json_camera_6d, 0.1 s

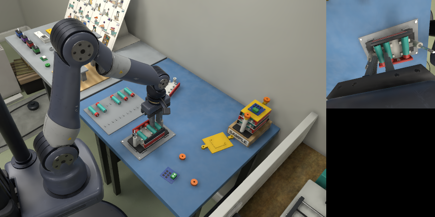R -32 54 1102, -5 71 70, -73 45 -51, 22. Base. Camera 878, 4 -72 -70
{"arm": {"position": [-0.032, 0.054, 1.102], "rotation": [0.682, 0.534, -0.500, -0.730, 0.453, -0.512], "gripper": 0.022}, "base": [0.000, 0.000, 0.000]}

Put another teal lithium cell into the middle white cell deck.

{"arm": {"position": [-0.042, 0.033, 1.095], "rotation": [0.682, 0.534, -0.500, -0.730, 0.455, -0.511], "gripper": 0.022}, "base": [0.000, 0.000, 0.000]}
